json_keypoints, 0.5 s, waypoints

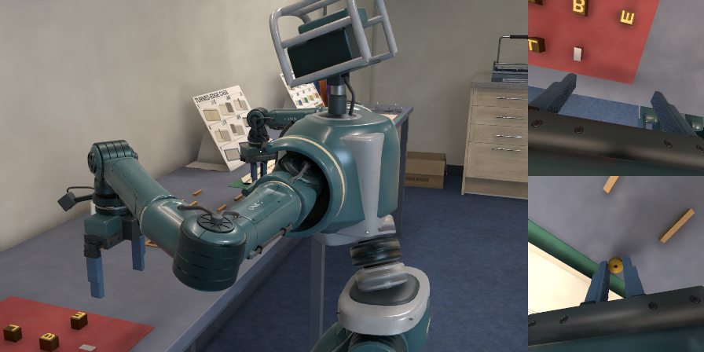R 410 -530 34, -1 0 -100, 64 77 -1, 20. L 312 387 116, 0 0 -100, -2 -100 0, 109. Base. Camera -266 1193 557, 34 -90 -26, -93 -36 0
{"right": {"points": [411.7, -530.0, 153.7, 397.6, -545.1, 33.9, 423.0, -514.3, 33.6]}, "left": {"points": [311.2, 387.3, 235.7, 310.2, 323.0, 115.6, 313.1, 451.9, 115.9]}, "base": [0.0, 0.0, 0.000]}

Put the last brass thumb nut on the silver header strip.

{"right": {"points": [435.7, -418.1, 190.6, 428.9, -431.5, 70.5, 439.6, -403.1, 70.6]}, "left": {"points": [310.6, 387.4, 235.2, 309.6, 323.1, 115.2, 312.6, 452.0, 115.3]}, "base": [-0.2, -0.2, 0.000]}
